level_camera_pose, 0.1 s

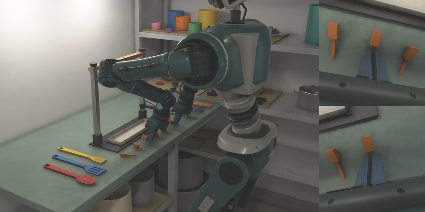R 77 665 1639, -31 93 21, 53 -1 85, 5. L -36 669 1467, -32 93 21, 53 -1 85, 5. Base. Camera 694, 0 33 94, 100 0 0
R519666660469593521553499585005 L491667617468593521553499585005 B500500500

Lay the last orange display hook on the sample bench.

R519668660469593521553499585022 L491669617468593521553499585022
